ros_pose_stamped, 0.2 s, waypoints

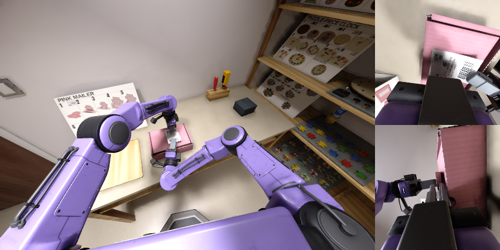R 513 -3 93, 98 -20 -8, -8 -2 -100, 10. L 605 3 87, 0 0 -100, -99 -16 0, 0. Base. Camera 125 -13 693, 63 -11 -77, -17 -99 0
right_pose: {position: {x: 0.5125, y: -0.0028, z: 0.0928}, orientation: {x: -0.474, y: 0.560, z: -0.534, w: 0.419}}
right_gripper: {position: 0.0103}
left_pose: {position: {x: 0.6047, y: 0.0026, z: 0.0872}, orientation: {x: 0.762, y: -0.648, z: 0.000, w: 0.001}}
left_gripper: {position: 0.0000}
base: {forward: 0.0000, left: 0.0000, turn_left: 0.000}

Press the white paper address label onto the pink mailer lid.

right_pose: {position: {x: 0.4883, y: -0.0064, z: 0.0935}, orientation: {x: -0.473, y: 0.558, z: -0.537, w: 0.420}}
left_pose: {position: {x: 0.6052, y: 0.0028, z: 0.0843}, orientation: {x: 0.761, y: -0.649, z: 0.003, w: 0.005}}
left_gripper: {position: 0.0004}
base: {forward: -0.0002, left: 0.0000, turn_left: -0.001}
